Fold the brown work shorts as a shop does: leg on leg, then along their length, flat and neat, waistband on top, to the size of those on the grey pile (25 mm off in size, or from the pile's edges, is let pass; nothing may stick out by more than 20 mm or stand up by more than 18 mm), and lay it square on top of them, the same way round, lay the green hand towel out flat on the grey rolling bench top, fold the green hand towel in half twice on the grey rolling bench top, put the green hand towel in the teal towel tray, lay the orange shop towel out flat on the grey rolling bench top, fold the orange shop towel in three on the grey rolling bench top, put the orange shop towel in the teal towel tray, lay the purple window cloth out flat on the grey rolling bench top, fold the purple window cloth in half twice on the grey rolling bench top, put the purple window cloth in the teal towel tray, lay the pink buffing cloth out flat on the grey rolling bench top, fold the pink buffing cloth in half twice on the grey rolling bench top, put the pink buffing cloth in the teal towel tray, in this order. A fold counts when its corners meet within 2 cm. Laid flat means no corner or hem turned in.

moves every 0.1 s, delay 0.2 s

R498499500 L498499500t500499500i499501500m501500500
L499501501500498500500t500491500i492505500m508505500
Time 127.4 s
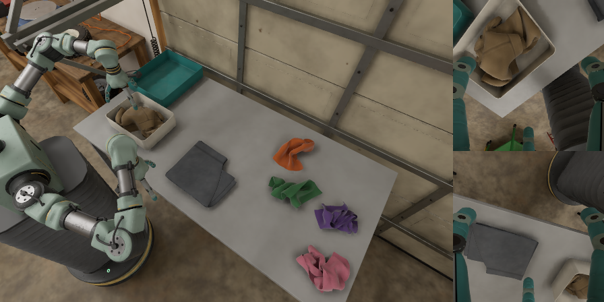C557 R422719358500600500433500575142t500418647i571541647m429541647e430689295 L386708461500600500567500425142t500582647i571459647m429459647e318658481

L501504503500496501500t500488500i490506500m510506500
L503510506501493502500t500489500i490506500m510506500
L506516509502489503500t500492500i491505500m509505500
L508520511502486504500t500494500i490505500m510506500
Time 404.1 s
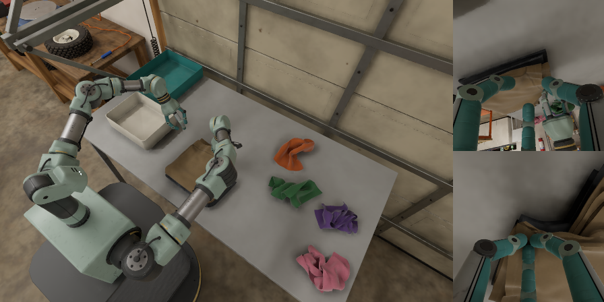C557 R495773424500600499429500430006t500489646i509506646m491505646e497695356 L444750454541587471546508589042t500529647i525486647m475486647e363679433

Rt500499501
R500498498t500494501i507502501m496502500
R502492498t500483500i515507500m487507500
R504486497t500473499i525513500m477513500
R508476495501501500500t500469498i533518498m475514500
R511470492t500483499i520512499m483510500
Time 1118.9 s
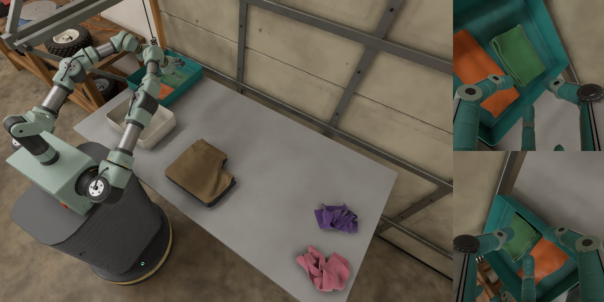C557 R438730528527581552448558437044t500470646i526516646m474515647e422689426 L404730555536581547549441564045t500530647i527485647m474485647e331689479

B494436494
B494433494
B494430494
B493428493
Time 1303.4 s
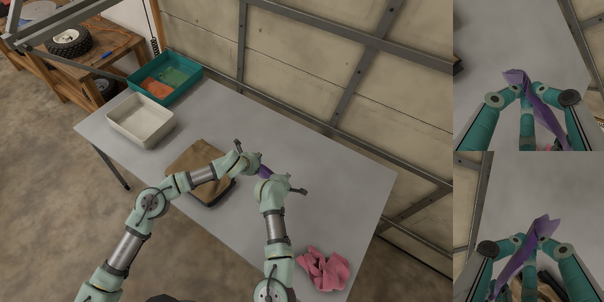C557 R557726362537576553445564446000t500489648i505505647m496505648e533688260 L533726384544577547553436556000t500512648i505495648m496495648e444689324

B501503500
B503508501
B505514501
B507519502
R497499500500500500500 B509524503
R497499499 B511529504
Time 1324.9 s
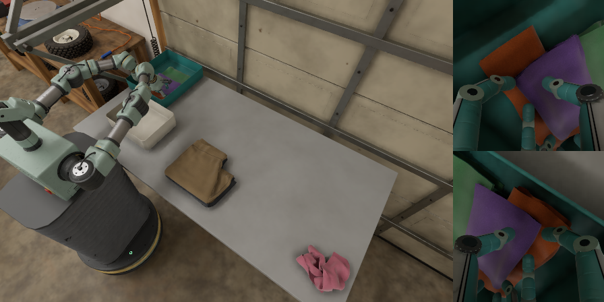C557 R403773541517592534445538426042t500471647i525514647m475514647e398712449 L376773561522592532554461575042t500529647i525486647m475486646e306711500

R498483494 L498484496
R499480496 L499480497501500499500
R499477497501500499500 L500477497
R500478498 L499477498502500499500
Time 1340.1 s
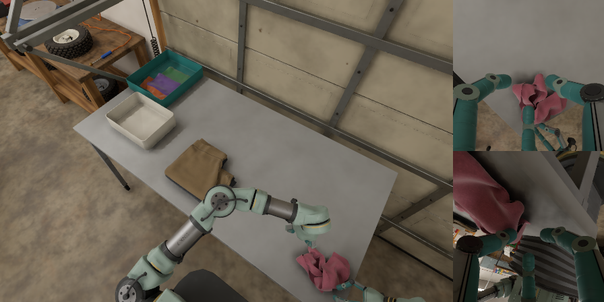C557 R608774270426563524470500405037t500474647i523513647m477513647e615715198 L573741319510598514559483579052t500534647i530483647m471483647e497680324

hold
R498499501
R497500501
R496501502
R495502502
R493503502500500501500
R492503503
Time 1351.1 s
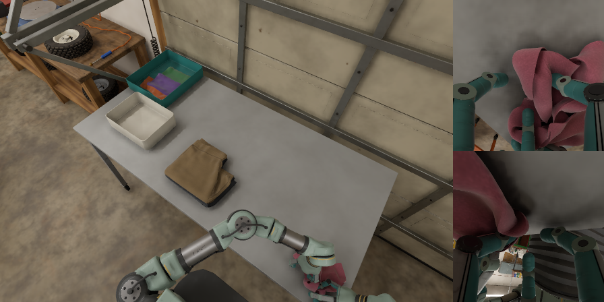C557 R586778271426563523457482411037t500473646i523513647m477513647e614716193 L581781296500600500559500581062t500539647i533481647m467480647e513708314

R495497499
hold
R498499500501500501500 Lm499500500
hold
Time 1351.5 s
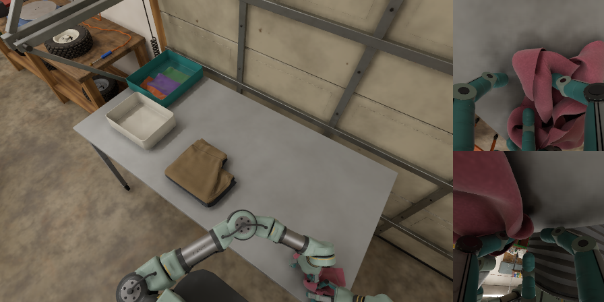C557 R584777271426563523457482411037t500473646i523513647m477513647e614716192 L581781296500600500559500581061t500539647i533481647m467481647e513708314

Rt500501501
R498498500
Lm499499500
hold
hold
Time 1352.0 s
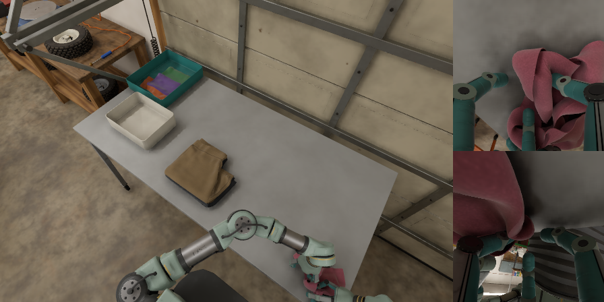C557 R584778271425562524457483411037t500474647i523513647m477513647e614716192 L581781296500600500559500581062t500539647i533481647m466481647e513708314

Rt500506499i496498500m504497500
Rt500507499i491494500m509495500
R498498500m505497500
Rt500505500i495497500m505497500
Rt500501500i498499499m502499499
Rt500504498i495497497m507496497
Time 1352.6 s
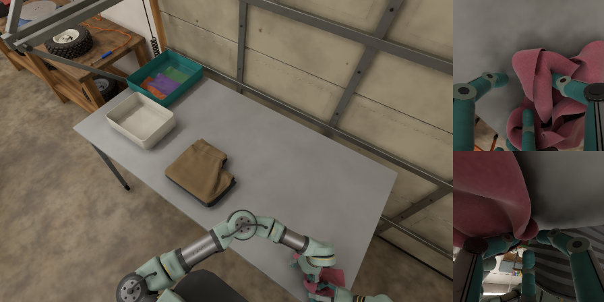C557 R584777271425562524457483411022t500481646i515509647m483510647e614716192 L581781296500600500559500581062t500539647i533481647m466480647e513708314

Rt500502500i499499500m502499500
Rt500503499i496498499m504498499
Rt500505498i494497497m506497497
Rt500508497i490494495m510494495
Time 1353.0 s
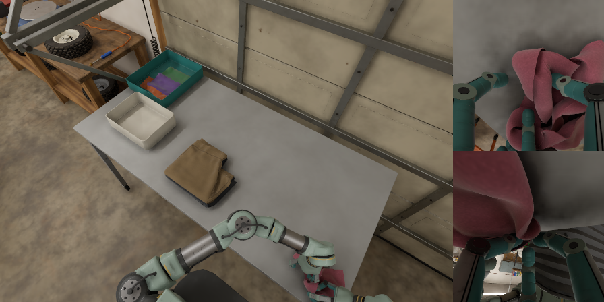C557 R584777271425562524457483411014t500484646i512507646m487507646e614716192 L581781296500600500558500581062t500539647i533481647m466480647e513708314

R498498500
Ri495497498
R497497501t500502499i497499499m502498499
R496496501t500501500i499500500m500499500
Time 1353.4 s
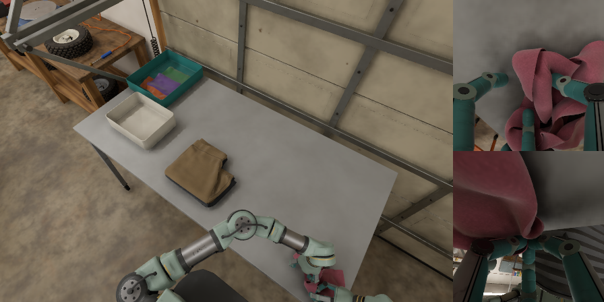C557 R584777271425562524457483411001t500489644i506503643m494504643e614716192 L581781296500600500559500581062t500539647i533481647m466480647e513708314

R496496501t500500501i501501501m499500501
R497496501t500499501i502501501m498501501
R498497502i502501502
R498496502m498501501
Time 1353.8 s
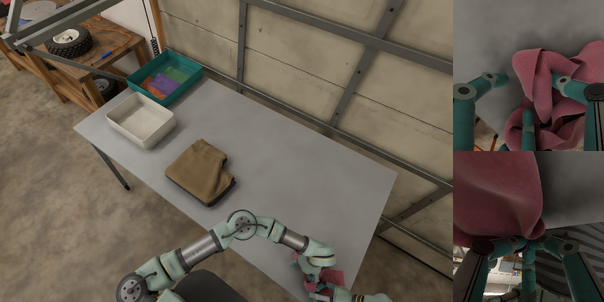C557 R583777271425562524457483411003t500489645i507504644m493504644e614716192 L581781296500600500559500581062t500539647i533481647m466480647e513708314

R497497502i502501501
R497497501t500499501m498501502
hold
Ri501500501
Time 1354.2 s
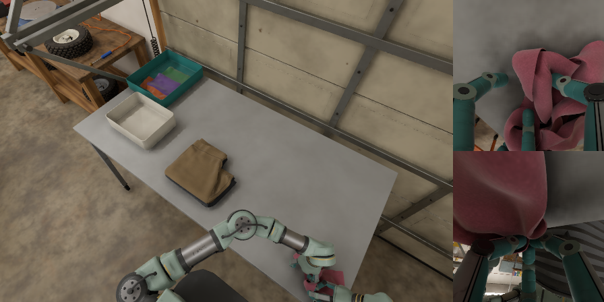C557 R583776272425562524457483411006t500488646i509505645m491505645e614715193 L581781296500600500559500581062t500539647i533481647m466480647e513708314

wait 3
Rt500503499i496498498m504498498
Rt500507497i492495495m508495495
Rt500508496i490494494m510494494
hold
hold
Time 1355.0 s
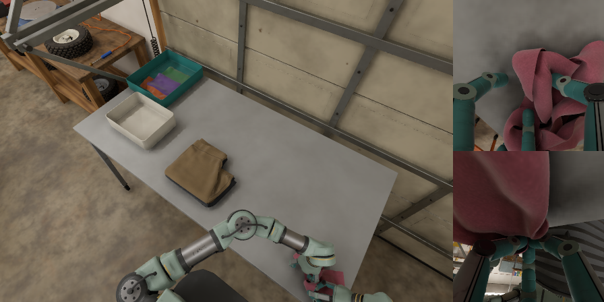C557 R583776272425562524457483411000t500491645i506503644m494504644e614715193 L581781296500600500559500581062t500539647i533481647m466480647e513708314

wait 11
L498494500t500495500i496502500m504503500
R499498500500500499500 L499489501
R498498500 L498482502m504502500
L497477503t500497499i495503498m504502499
L495472504t500493498i491506497m508505498
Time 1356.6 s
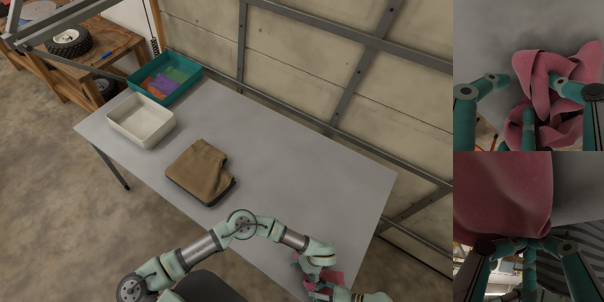C557 R583776272426563524457483411000t500491645i506503644m495505644e614715193 L581778296500600500558500581054t500534647i530482647m469483647e513706314

R499498500499500499500 L494469507t500500501i501500500m501500500
R499496500 L488465514502500499500t500502501i503498501
R499494500 L481464521504499497500
R498492500500500500500 L473466526506499496500
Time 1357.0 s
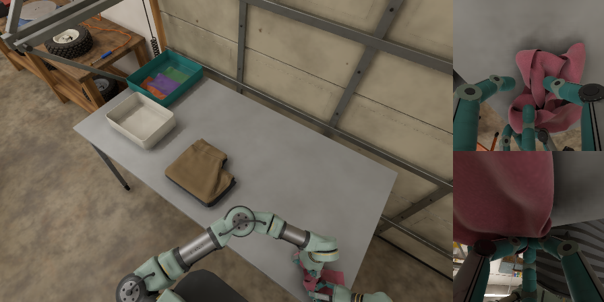C557 R583776272426563524457483411000t500491645i506503644m495505644e614715193 L580769298500600500558500581046t500531646i526485646m473485646e511701315

R498490500 L469470528505500496500
R499488500 L467473528505500497500
R501487501 L466474529505500497500
R502487501 L465475529505500497500
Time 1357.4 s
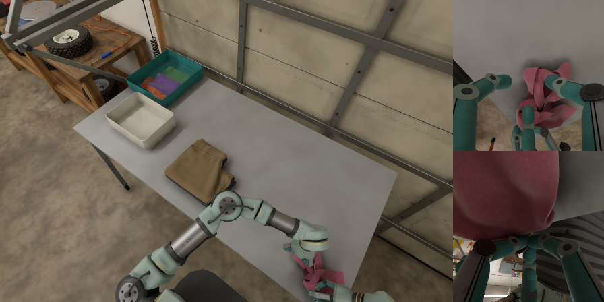C557 R583773272426563523457482412000t500491645i506503644m495505644e614714192 L569756309505600507558491581052t500534647i529483647m471483646e499688326

R502486502 L465477530505500497500
R501486502499500498500 L467480527504500497500
R501485502498501496500 L470482524504500497500
R501485503498501494500 L472483521504500497500
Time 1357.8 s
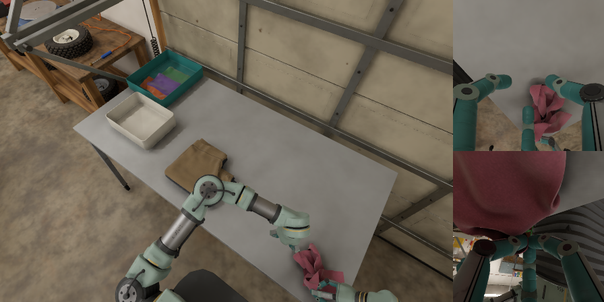C557 R584769273426563523457482412000t500491645i506503644m495505644e614713192 L558749319509599513557484580052t500534647i529483647m471483646e488682333

R502484503498501493500e499484505 L472483521504500497500
R502482505497500492500 L472485521504500497500
R502481506497500492500 L472486522504500497500
R502479508497500492500 L472486521505500497500
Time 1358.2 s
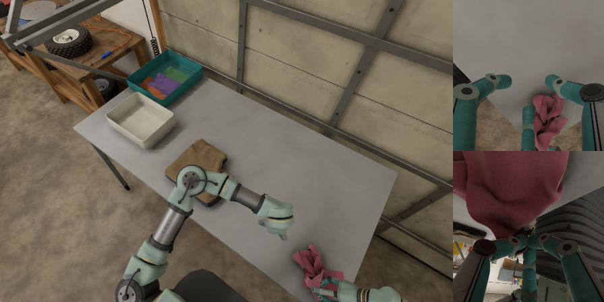C557 R585763274432570522454484413000t500491645i506503644m495505644e614707193 L547742328514597519556477579052t500534647i529483647m471483646e472677340

R502478508497501492500 L471485520505500497500
R502477509497501492500 L472487519504500497500
R501478509497501493500 L474488518504500498500
R501481507498501494500 L479492515503500498500
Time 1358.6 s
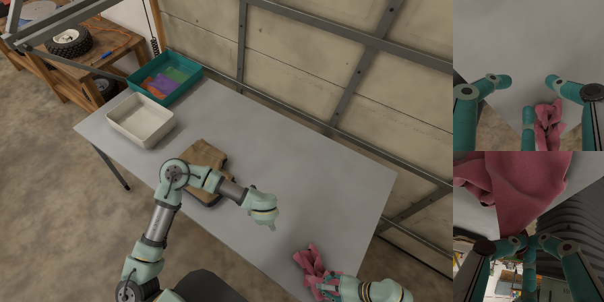C557 R587756277440577520452485413000t500491645i506503644m495505644e613701196 L537737336518595524556470578052t500534647i529483647m471483646e460673343

R501486506 L485494511503500499500
R500491502499500498500 L491497506
hold
R499498500500500499500
